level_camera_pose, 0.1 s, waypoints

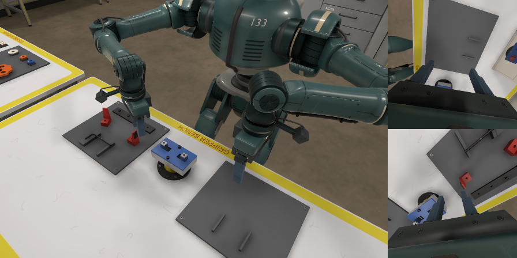R -157 548 588, 0 100 0, -49 0 87, 40. L 139 477 389, 0 100 -1, -59 -1 -81, 85. Base. Camera 1459, 2 68 73, 100 -3 0
R461637397500600500451500587040 L535619347500600499441499419085 B500500500

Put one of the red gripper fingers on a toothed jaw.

R459637399500600500471500596040
